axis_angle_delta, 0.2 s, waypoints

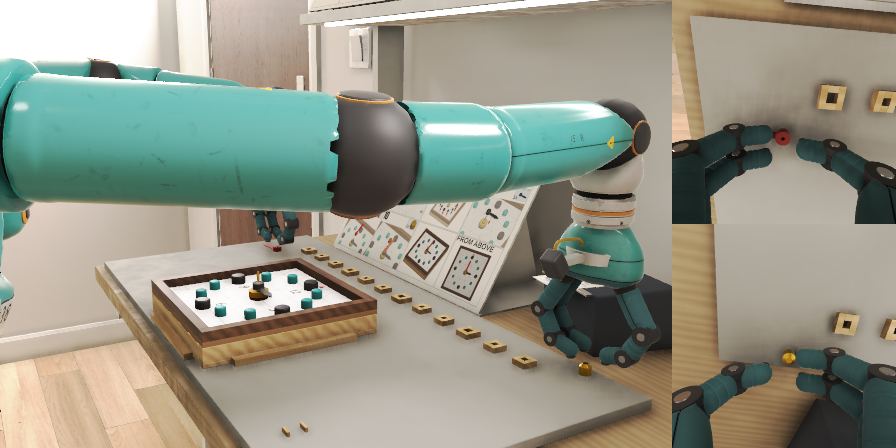R 683 -330 30, 0 1 -100, -17 99 1, 20, tips 0 -19 129, 12 18 131, -12 18 130. L 599 301 25, -1 -1 -100, 2 -100 1, 20, tips 0 19 129, 12 -18 131, -12 -17 131. Base. Camera 121 -825 337, 46 86 -22, 88 -47 -1

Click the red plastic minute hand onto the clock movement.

right position: 0.0 0.0 0.0; thumb: 0.0 0.0 0.0; index: 0.0 0.0 0.0; middle: 0.0 0.0 0.0
left position: -0.1 0.0 -0.4; gripper: 2.0; thumb: 0.0 0.1 0.0; index: 0.0 0.0 0.0; middle: 0.0 0.0 0.0
base: 0.0 0.0 0.0
